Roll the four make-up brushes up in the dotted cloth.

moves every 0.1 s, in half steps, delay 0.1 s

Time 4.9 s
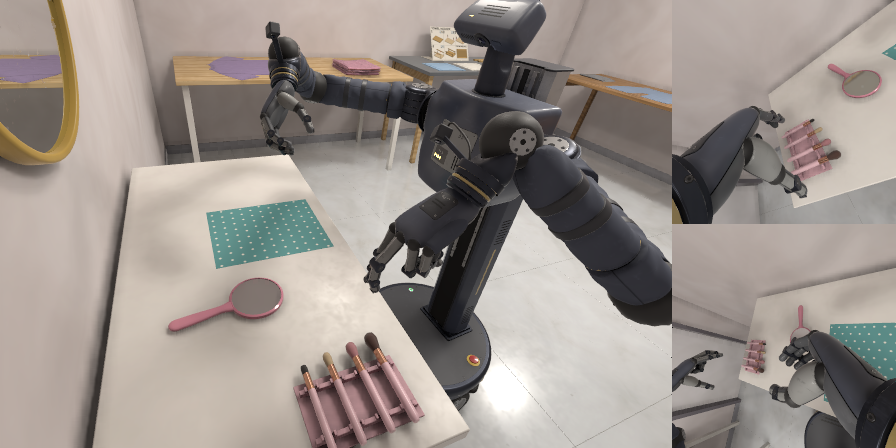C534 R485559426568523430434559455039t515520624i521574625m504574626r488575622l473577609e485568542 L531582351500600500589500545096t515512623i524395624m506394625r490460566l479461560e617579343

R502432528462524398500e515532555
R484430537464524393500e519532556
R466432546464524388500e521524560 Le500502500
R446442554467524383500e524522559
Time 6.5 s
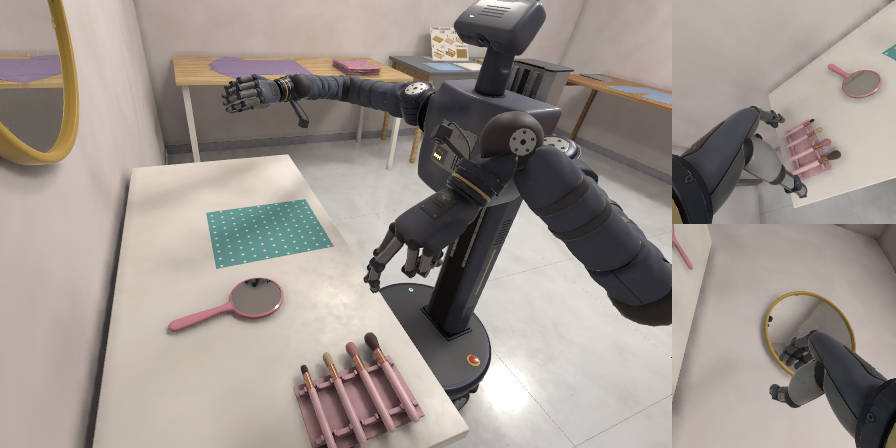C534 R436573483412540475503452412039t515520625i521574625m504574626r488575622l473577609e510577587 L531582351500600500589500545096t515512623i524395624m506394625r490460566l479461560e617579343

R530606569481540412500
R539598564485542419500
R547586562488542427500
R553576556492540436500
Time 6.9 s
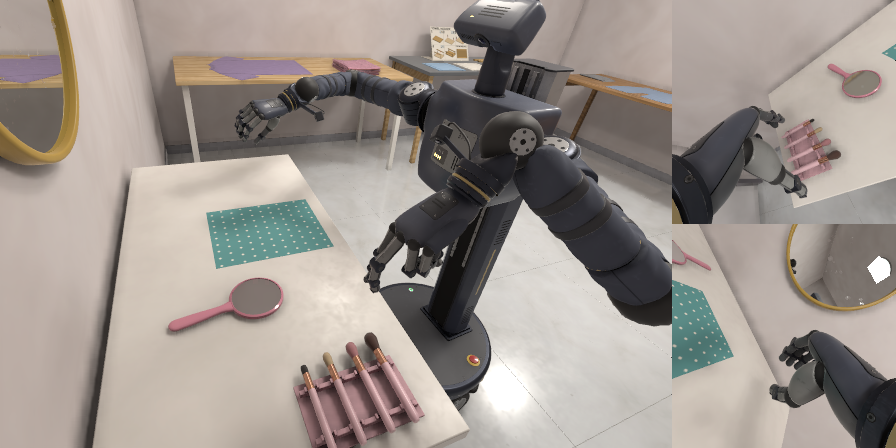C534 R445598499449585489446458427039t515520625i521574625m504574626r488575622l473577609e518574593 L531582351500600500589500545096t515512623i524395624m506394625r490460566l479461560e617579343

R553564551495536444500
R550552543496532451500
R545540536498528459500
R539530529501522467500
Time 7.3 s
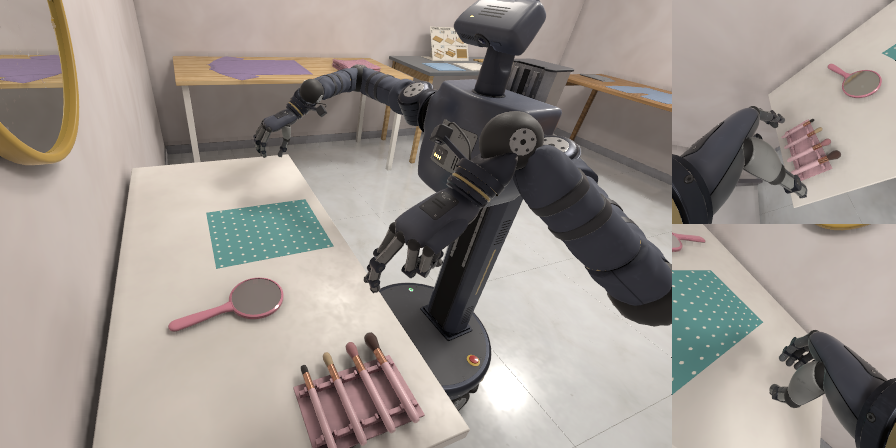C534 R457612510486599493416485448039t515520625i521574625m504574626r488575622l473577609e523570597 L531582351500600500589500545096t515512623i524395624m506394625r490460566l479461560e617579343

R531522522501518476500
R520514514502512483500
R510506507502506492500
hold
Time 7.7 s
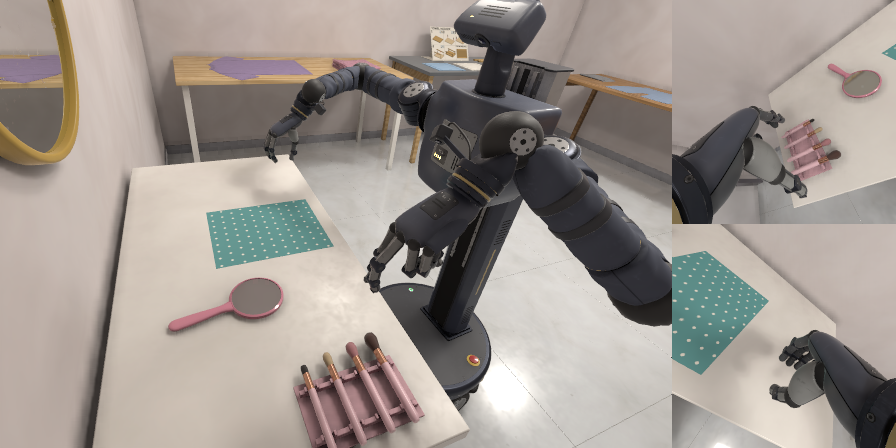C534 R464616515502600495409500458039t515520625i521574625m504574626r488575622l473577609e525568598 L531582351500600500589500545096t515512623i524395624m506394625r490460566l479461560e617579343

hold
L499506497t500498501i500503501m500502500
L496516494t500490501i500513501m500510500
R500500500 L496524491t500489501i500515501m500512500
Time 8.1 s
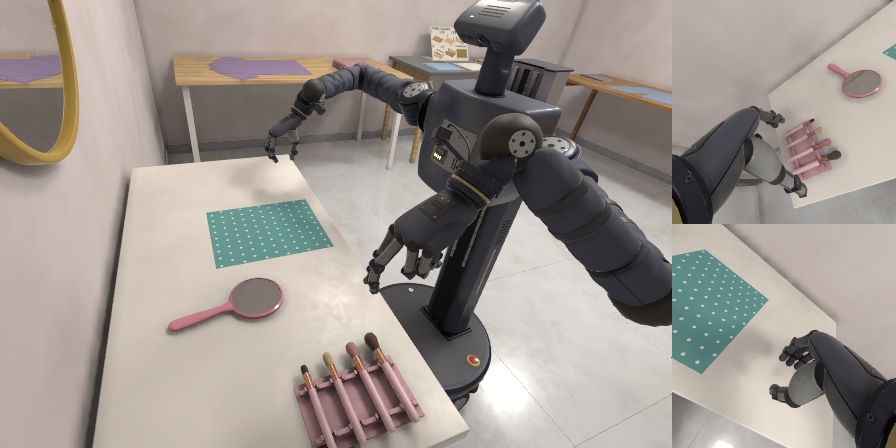C534 R464616515502600495409500459039t515520625i521574625m504574626r488575622l473577609e525568598 L531583351500600500589500545096t515511623i524396625m506395625r490460566l479461560e617579343

L495530488500502500500t500487501i500512500m500512500
L493538487t500488500i500510500m500512500
L491544487500502500500t500488500i500511500m500512500
L492546485t500488500i500511500m500512500
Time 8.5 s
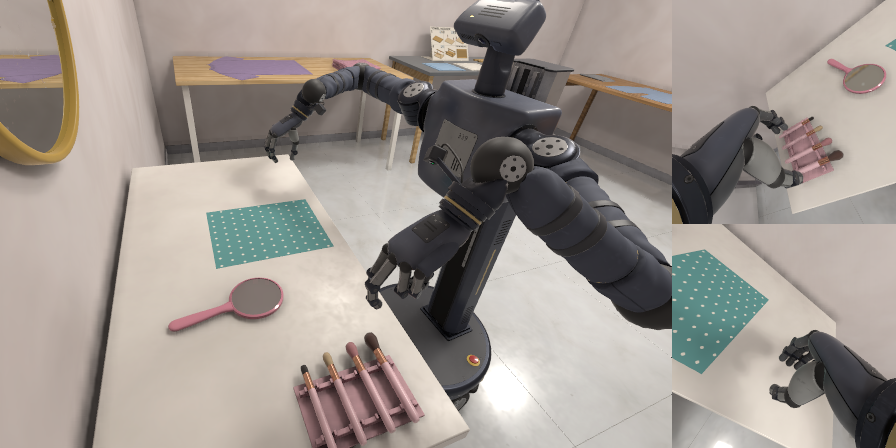C534 R464616515502600495409500459039t515520625i521574625m504574626r488575622l473577609e525568598 L529591348500600500590500544068t515495625i524414626m506411625r490460566l479461560e619581344

L492546485500502500500t500488500i500511500m500512500
L492548485t500489500i500512500m500512500
L490548484499502502500t500491500i500506500m500512500
L490546484499502502500t500492500i500506500m500505500
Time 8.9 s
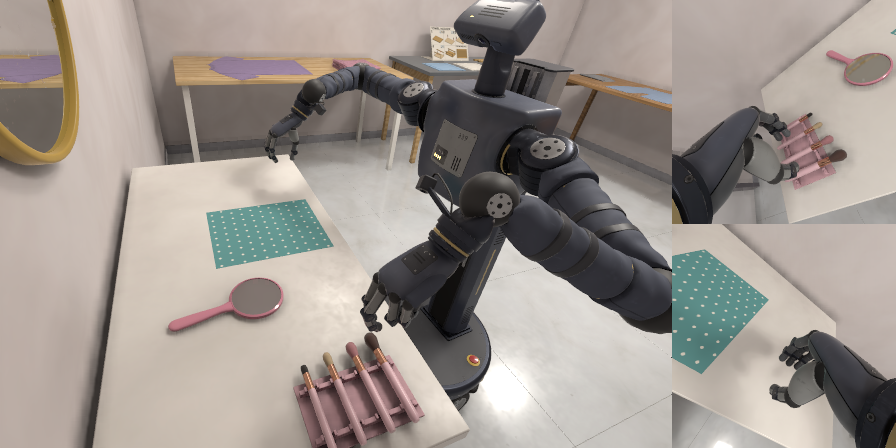C534 R464616515502600495409500459039t515520625i521574625m504574626r488575622l473577609e525568598 L527602345500600500591499542039t515481625i524428626m506426625r490460566l479461560e622584344

L492546485500502500500t500497500m500504500
L491548487500502500500t500496500
L489548486500502500500t500496499i500503499m500504499
L489548486500502500500t500498500i500500499m500501500
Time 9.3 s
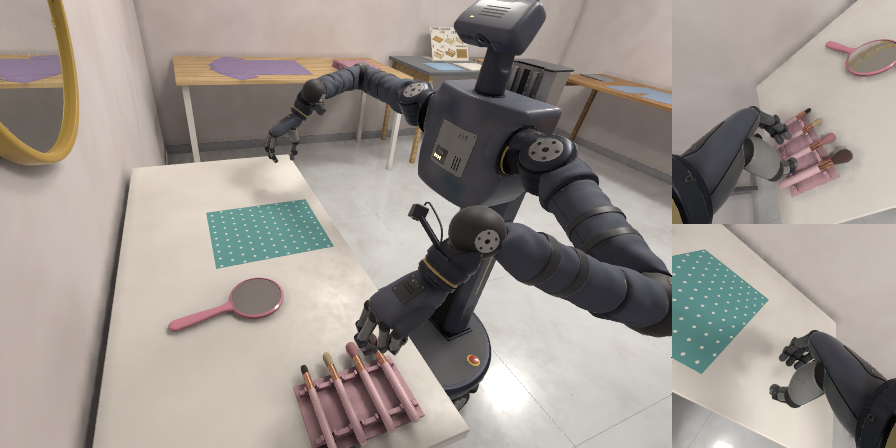C534 R464616515502600495409500459039t515520625i521574625m504574626r488575622l473577609e525568598 L525614341501600500591499541027t515475624i524433626m506432625r490460566l479461560e624588345

L491544487499502502500
L493538487499502502500i500499500
L495532488
L496524491500502500500
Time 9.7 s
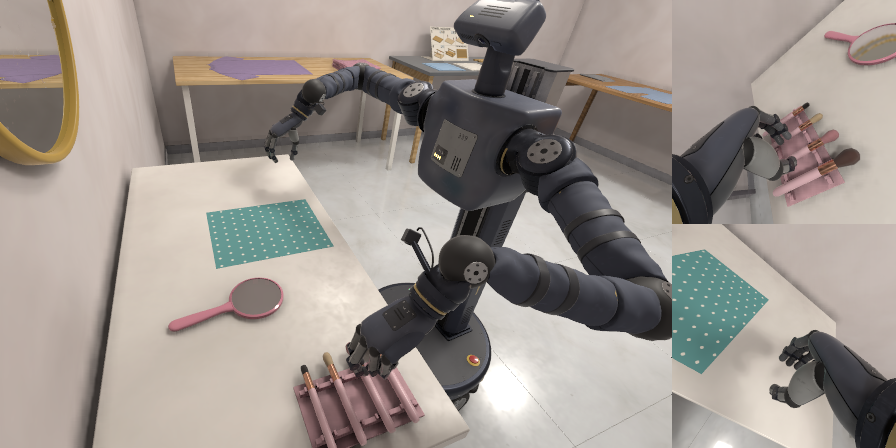C534 R464616515502600495409500459039t515520625i521574625m504574626r488575622l473577609e525568598 L523622338500600500592500540027t515474625i524432625m506433625r490460566l479461560e624590346

L497518496
L498510499
hold
L500500500
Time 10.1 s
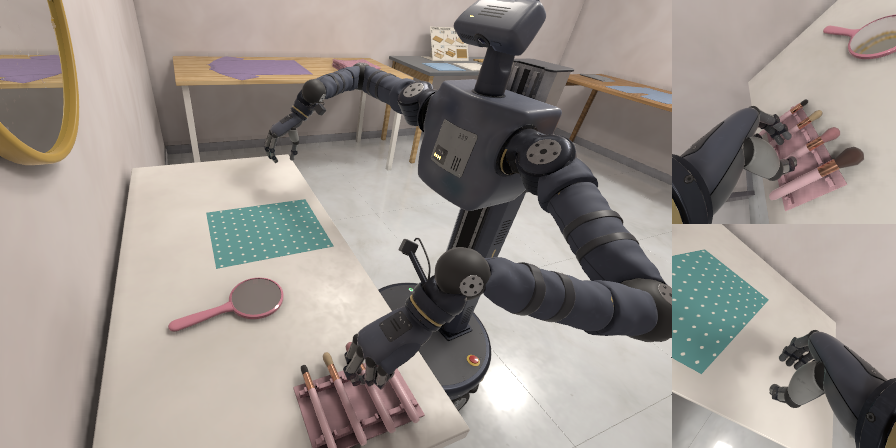C534 R464616515502600495409500459039t515520625i521574625m504574626r488575622l473577609e525568598 L522625337500600500592500539027t515474625i524432625m506433625r490460566l479461560e624591346

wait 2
L502512501
L502526501
L502532501
L502530501t500495500i500503501m500504500
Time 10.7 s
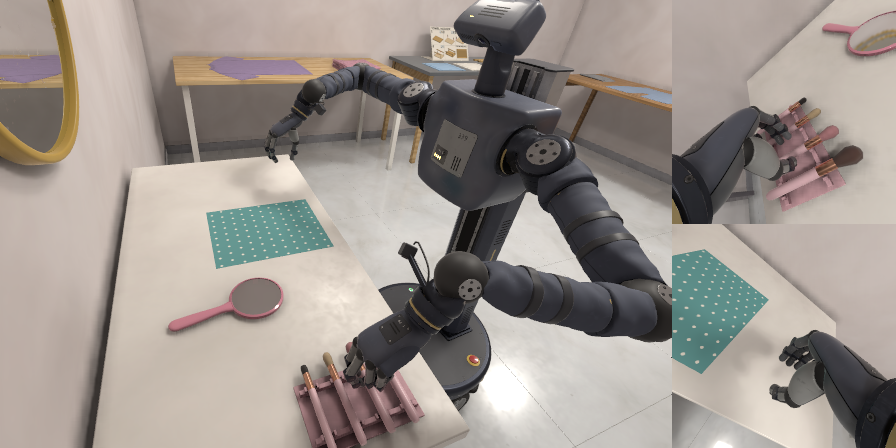C534 R464616515502600495409500459039t515520625i521574625m504574626r488575622l473577609e525568598 L523628337500600500592500539027t515474625i524432625m506433625r490460566l479461560e625592346

L502528501t500494500m500505500
L500524500t500494500i500504500m500505500
L500514500t500495500i500507500m500505500
Lt500495500m501505500
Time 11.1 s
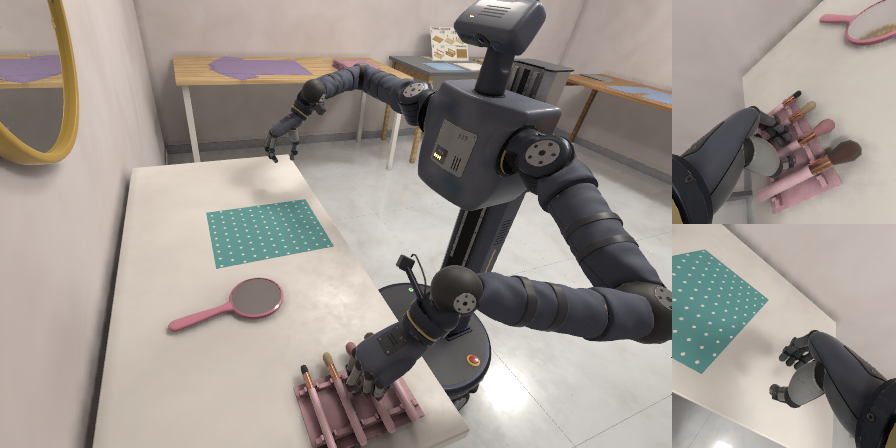C534 R464616515502600495409500459039t515520625i521574625m504574626r488575622l473577609e525568598 L523634337500600500592500539018t515469625i524435626m506437625r490460566l479461560e626593347

Lt500495500i500506500m501505500
Lt500500499i500507500m500501500
Lt500493497i499504498m499503498r500500499l500500499
Lt501487495i498507497m499506496r500500497l500500498
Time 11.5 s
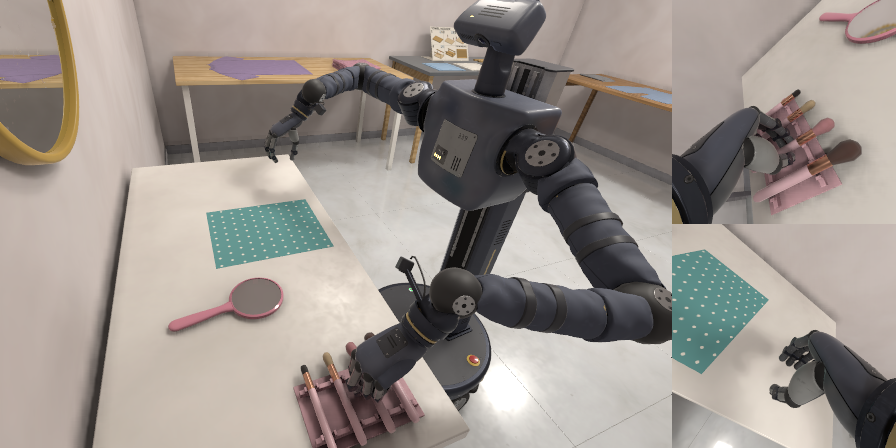C534 R464616515502600495409500459039t515520625i521574625m504574626r488575622l473577609e525568598 L523635337500600500592500539011t515467625i525441627m507440626r490460566l479461560e626593347

Lt502480494i498508496m500508496l501500497
Lt502482494r500500497
L500498500r500500497l501499497
L500482500i498509497m499508497r500500497
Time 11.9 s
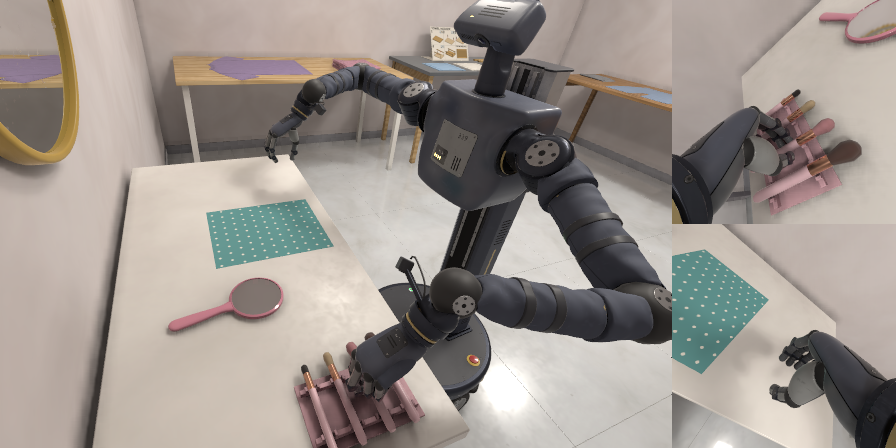C534 R464616515502600495409500459039t515520625i521574625m504574626r488575622l473577609e525568598 L523635337500600500592500539009t515465624i524441626m507441625r490460563l479461557e626593347

L499462502r500500497l500500498
L487450521r500500497l500500498e482488496
L470448546
L458466566r500499498l500499498
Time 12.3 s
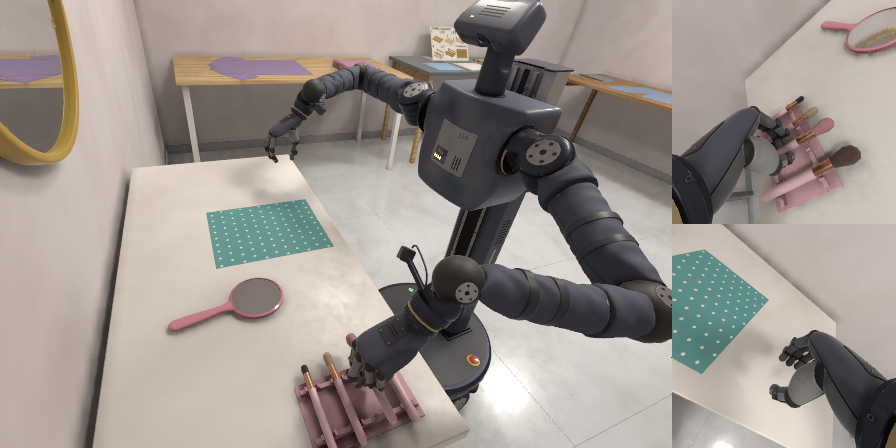C534 R464616515502600495409500459039t515520625i521574625m504574626r488575622l473577609e525568598 L521626341500600500592500539009t515465624i524441626m506441625r490460559l479460554e621592346

L449488580
L444498584
L446500585r500499498l500499499
L446502585
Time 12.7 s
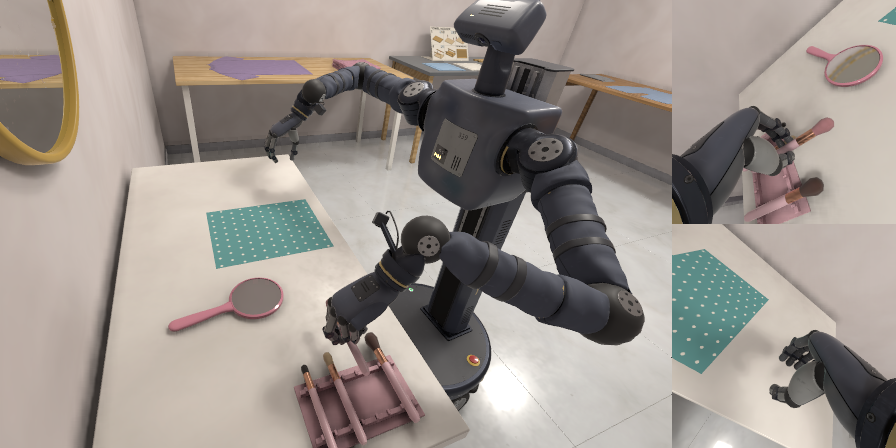C534 R464616515502600495409500459039t515520625i521574625m504574626r488575622l473577609e525568598 L511623356500600500592500539009t515465624i524441626m506441625r490459558l479460552e610597348

L446502585
L446500585r499498499l500499499
L446500585e421510532
L446500585e422506535
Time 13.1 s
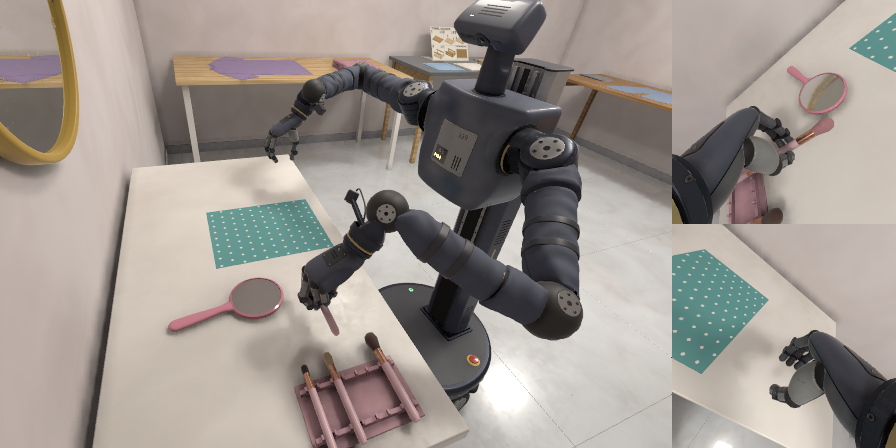C534 R464616515502600495409500459039t515520625i521574625m504574626r488575622l473577609e525568598 L499624375500600500592500539009t515465624i524441626m506441625r490458556l478459551e592602354

L446500585e423506542
L448500586
L448500586
L446502585500502500500
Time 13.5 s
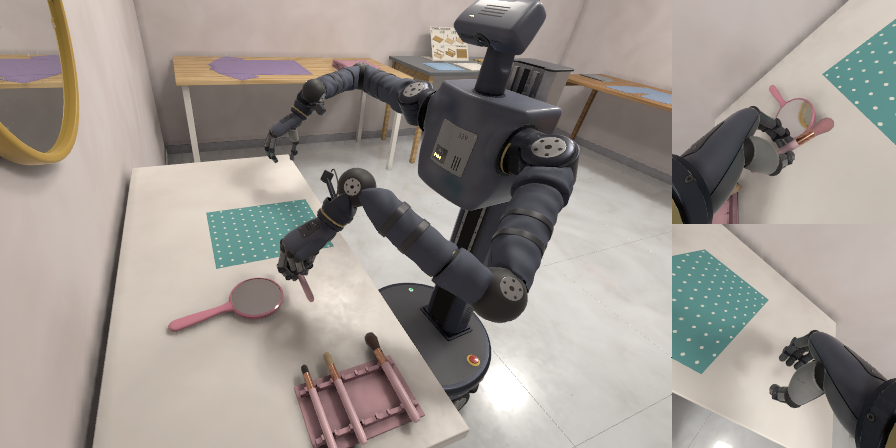C534 R464616515502600495409500459039t515520625i521574625m504574626r488575622l473577609e525568598 L487624394500600500592500539009t515465624i524441626m506441625r490457556l478458551e574603363

L446500585
L446500585
L446500585
L448502586e444484566
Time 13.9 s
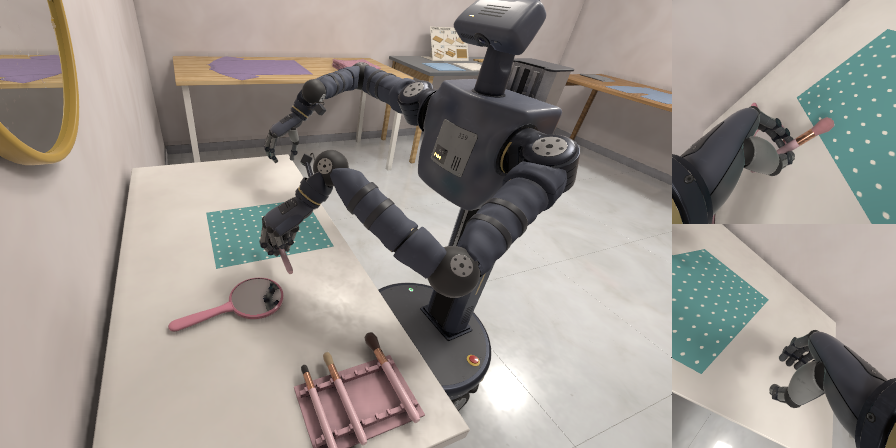C534 R464616515502600495409500459039t515520625i521574625m504574626r488575622l473577609e525568598 L473624415501600500592499538009t515465624i524441626m506441625r490457556l478458551e555602381

L447500583
L447500583
L448500586e453464571
L448506586e454442564
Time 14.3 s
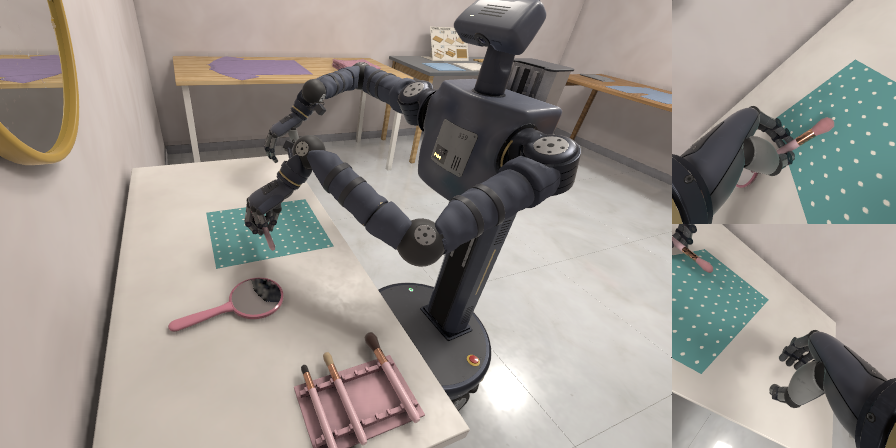C534 R464616515502600495409500459039t515520625i521574625m504574626r488575622l473577609e525568598 L462624431501600500592499538009t515465624i524441626m506441625r490457556l478458551e546599393

L449514580e461438563
L467534553e478462545
L485554521501500503500e492484516
L496552504e500496500
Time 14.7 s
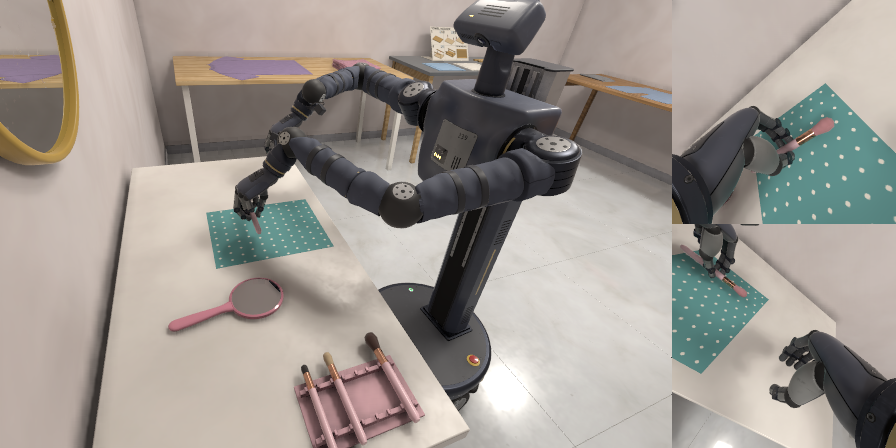C534 R464616515502600495409500459039t515520625i521574625m504574626r488575622l473577609e525568598 L452628448501600499592500538009t515465624i524441626m506441625r490457556l478458551e538587407

L501536498t502486496i499508497m500507497e499498497
L501518498t501494499i499503499m500503499e502502496
Lt500501500i500499500m500499500
Lt500501500i500498500m500498500
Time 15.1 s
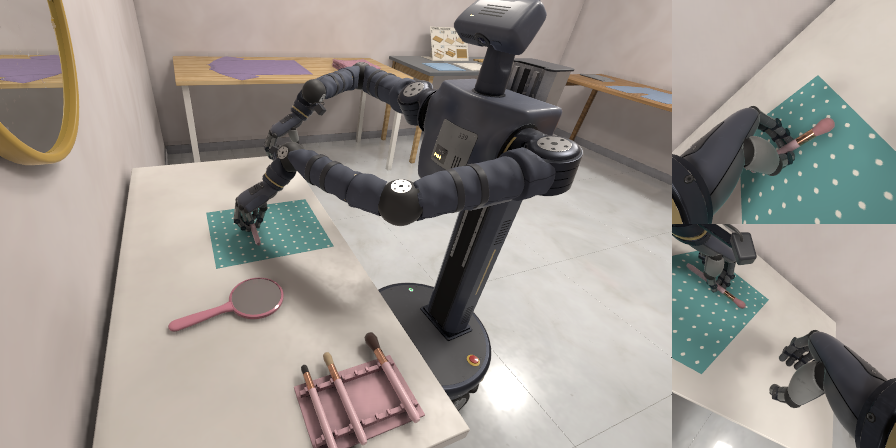C534 R464616515502600495409500459039t515520625i521574625m504574626r488575622l473577609e525568598 L451637449500600500592500538009t515466625i524441626m507441625r490457556l478458551e538587407

Lt500502499i500497500m500497500
hold
hold
Li500499500r500501502l500501501
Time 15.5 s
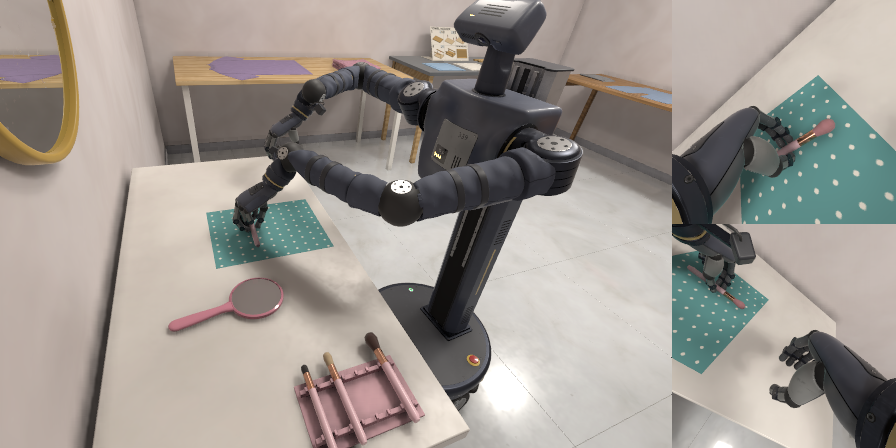C534 R464616515502600495409500459039t515520625i521574625m504574626r488575622l473577609e525568598 L451637448500600500593500538015t515468624i524438626m506438625r490457556l478458551e538587407

Lr500502506l501502505
Lr500501504l500501503
Lt500501501r500503504l501502505
Lr500502504l501501504
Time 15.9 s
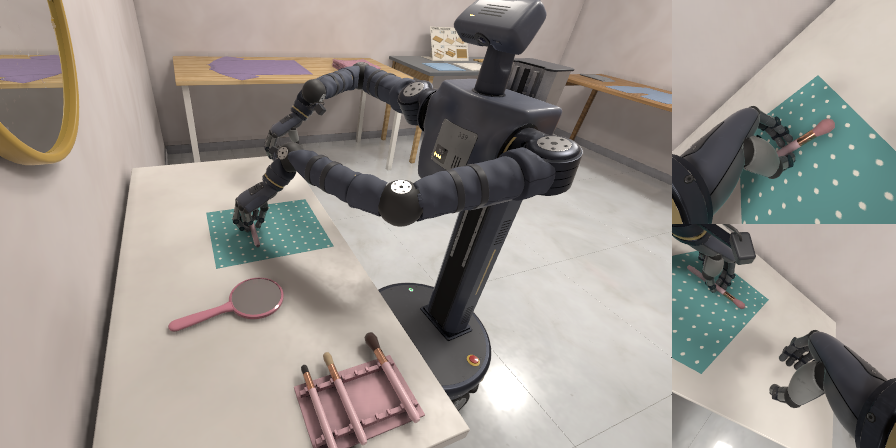C534 R464616515502600495409500459039t515520625i521574625m504574626r488575622l473577609e525568598 L451637448500600500593500538016t515468624i524437626m506438625r490459560l478460555e538587407

hold
hold
L500482500r500500502l500500502e497482496
L502458496t500502500i500499500m500498500r500499502e494462490
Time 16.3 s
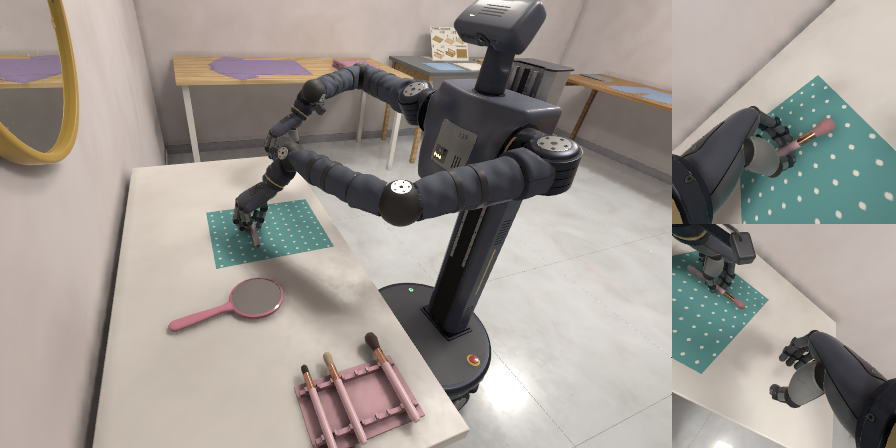C534 R464616515502600495409500459039t515520625i521574625m504574626r488575622l473577609e525568598 L451635449500600500593500538017t515469625i524437626m506438625r490461564l479461559e538586406

L513448473t500505500i500495500m500494500e500460464
L529450447m500495500e515474434
L539464423e530486412
L546484409e540498406
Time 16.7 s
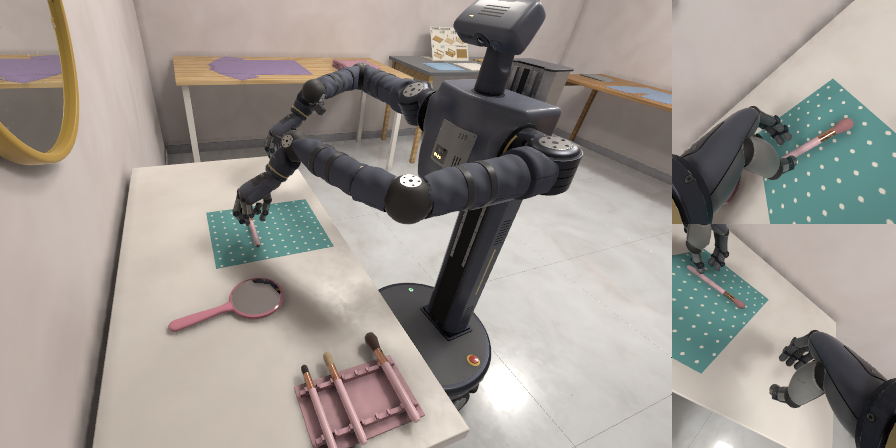C534 R464616515502600495409500459039t515520625i521574625m504574626r488575622l473577609e525568598 L455626441499600500593501538026t515473625i524433626m506433625r490460566l478461560e539580398

L548496403e549502406
L548498405e552500414
L548496405e556498420
L548496405e559500427
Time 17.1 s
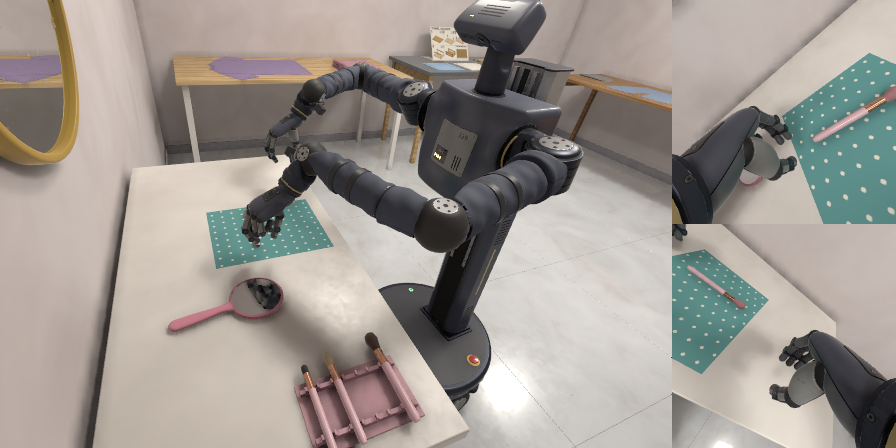C534 R464616515502600495409500459039t515520625i521574625m504574626r488575622l473577609e525568598 L466625420499600500592501538027t515474625i524432626m506432625r490460566l478461560e549580378

L548496405e564498431
L548496405e568498436
L548496405e573496440
L549498406
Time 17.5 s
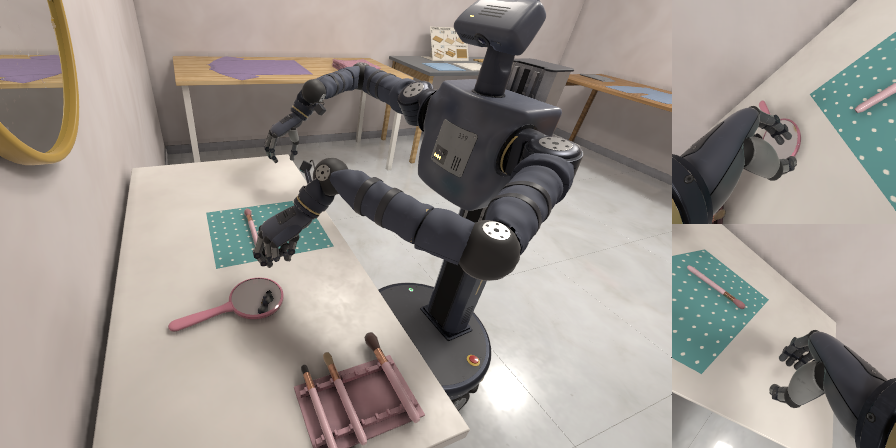C534 R464616515502600495409500459039t515520625i521574625m504574626r488575622l473577609e525568598 L477624398499600500593501538027t515474625i524432626m506432625r490460566l478461560e564579362

L549498406
L548498405
L548496405
L547496407e574486468
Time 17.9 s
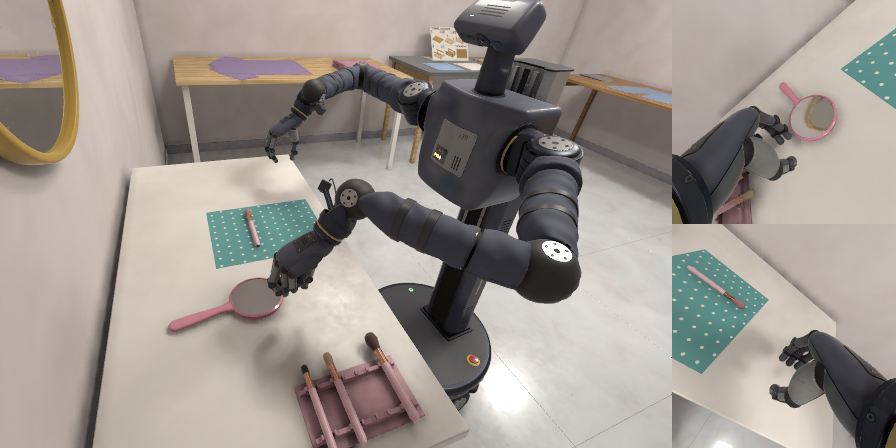C534 R464616515502600495409500459039t515520625i521574625m504574626r488575622l473577609e525568598 L488623377499600500593501538027t515474625i524432626m506432625r490460566l478461560e581579351

L547496407500498500500
L548494405
L548496405
L548498405
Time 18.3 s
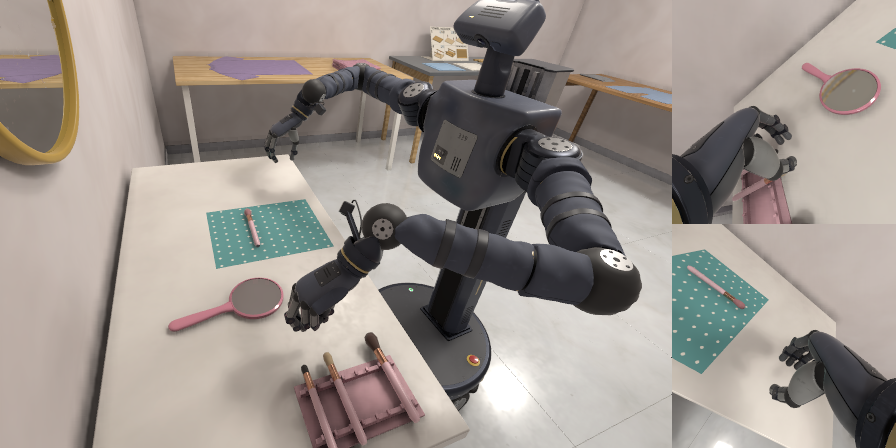C534 R464616515502600495409500459039t515520625i521574625m504574626r488575622l473577609e525568598 L499622356499600500592501539027t515474625i524432626m506432625r490460566l478461560e598577345

L548496405
L547498407
L538506429e538490496
L525518454
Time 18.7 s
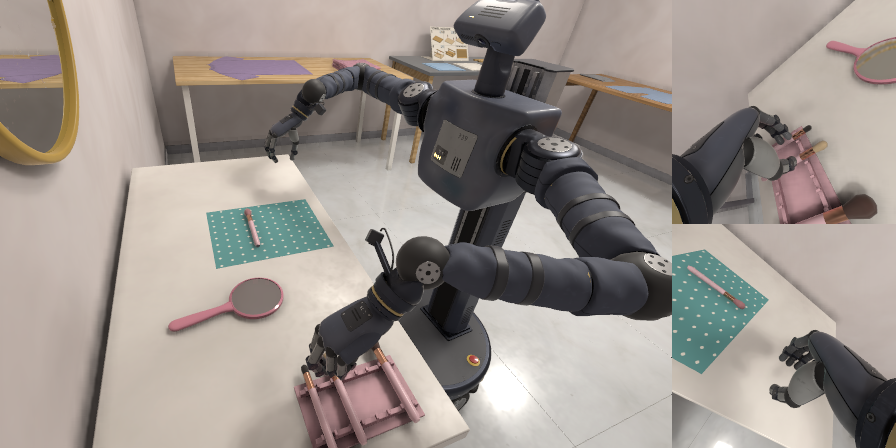C534 R464616515502600495409500459039t515520625i521574625m504574626r488575622l473577609e525568598 L509622336499600500592500539027t515474625i524432626m506432625r490460566l478461560e611576343

L512516477
L504510493
hold
hold
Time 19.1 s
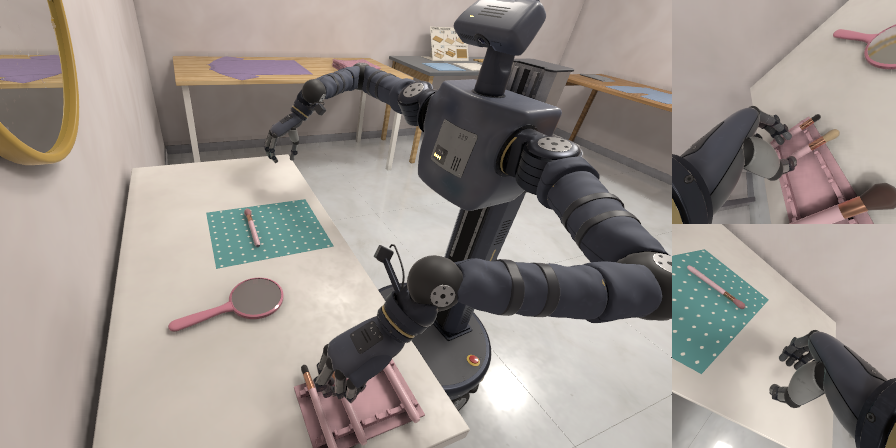C534 R464616515502600495409500459039t515520625i521574625m504574626r488575622l473577609e525568598 L511625332500600500592500539027t515474625i524432626m506432625r490460566l478461560e615576343

L502512501
L503528504
L503534504
L502532501t500494500i500505500m500505500
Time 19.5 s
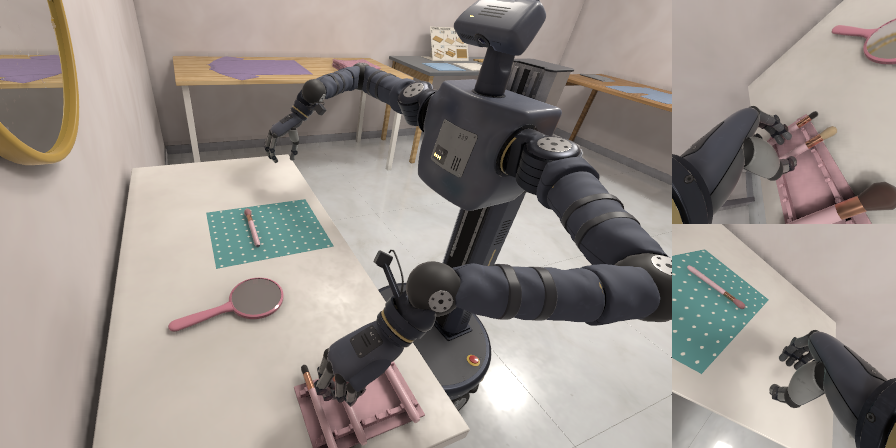C534 R464616515502600495409500459039t515520625i521574625m504574626r488575622l473577609e525568598 L512630332500600500592500539027t515474625i524432626m506432625r490460566l478461560e615577343

L500528500t500493500i500506500
L502526501i500506500m500505500
L500514500t500494500i500507500m500506500
L500504500t500495500i500506500m500505500
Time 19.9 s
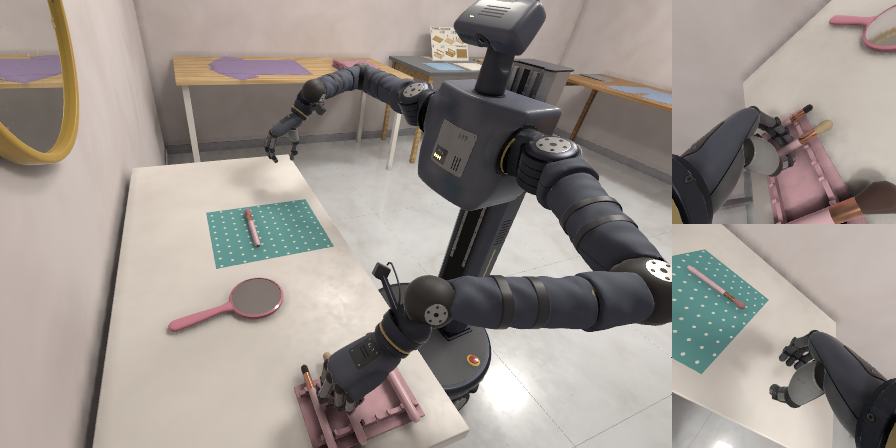C534 R464616515502600495409500459039t515520625i521574625m504574626r488575622l473577609e525568598 L512635332499600500592500539013t515467625i524439626m506438626r490460566l478461560e615579343

Lt500495500i500507500m500506500
Lt500496499i499504499m500502499
Lt501490496i498506497m499504497r500500498l501500498
Lt502483493i498508496m499507496r500500497l501500497
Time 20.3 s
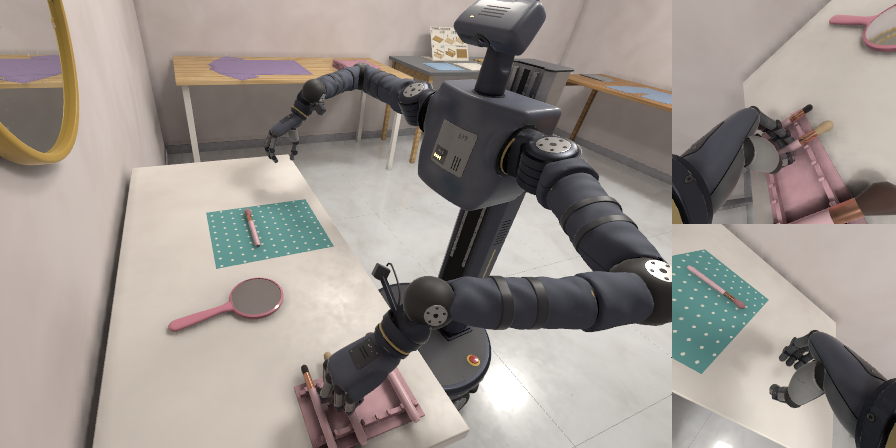C534 R464616515502600495409500459039t515520625i521574625m504574626r488575622l473577609e525568598 L512635332499600500592501539010t515466625i524442626m507441626r490460566l478461560e615579343

Lt502481493i498509496m499508496
Lr500500497l501500497
L500496500t502483494r500500497
L500478500l500500498
